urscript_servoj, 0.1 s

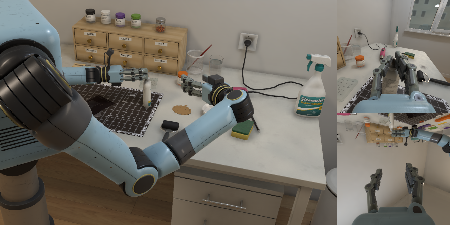R joints 32 -4 81 75 -88 -67, 553 13 319, 9 98 -17, -100 9 0, 60. L joints 15 29 53 142 -53 66, 595 399 154, 86 -50 9, -50 -86 8, 8. Torso joints 494. Camera -101 -858 906, 46 70 -55, 85 -52 4
servoj([0.5557, -0.0697, 1.4218, 1.3074, -1.5388, -1.1746]) # right
rq_move(107) # right
servoj([0.2540, 0.5078, 0.9298, 2.4803, -0.9194, 1.1592]) # left
rq_move(237) # left
set_torso([0.494])

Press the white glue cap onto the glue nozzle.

servoj([0.5575, -0.0704, 1.4181, 1.3063, -1.5384, -1.1758]) # right
servoj([0.2663, 0.5017, 0.9002, 2.4777, -0.9333, 1.1489]) # left
rq_move(242) # left
